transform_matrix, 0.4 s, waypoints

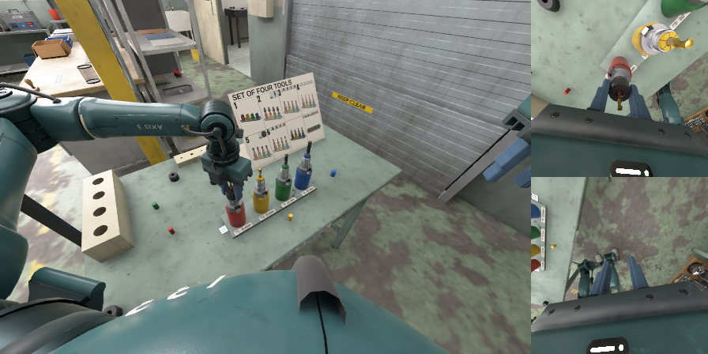R 393 -323 1104, 0 0 -100, -12 -99 1, 31. L 399 169 930, -1 0 -100, -29 -96 0, 33. Base. Head 12 46. Camera 108 16 1316, 68 14 -72, 21 -98 0
right matrix: 0.993 -0.119 -0.003 0.393 -0.119 -0.993 -0.005 -0.323 -0.003 0.005 -1.000 1.104; gripper: 0.031
left matrix: 0.957 -0.289 -0.007 0.399 -0.289 -0.957 0.000 0.169 -0.007 0.002 -1.000 0.930; gripper: 0.033
base: 0.000 0.000 0.000
head: 0.208 0.801

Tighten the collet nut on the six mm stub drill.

right matrix: 0.993 -0.119 -0.003 0.393 -0.119 -0.993 -0.005 -0.323 -0.002 0.005 -1.000 1.104
left matrix: 0.829 -0.559 -0.007 0.400 -0.559 -0.829 0.003 0.169 -0.008 0.002 -1.000 0.930; gripper: 0.024
head: 0.206 0.800
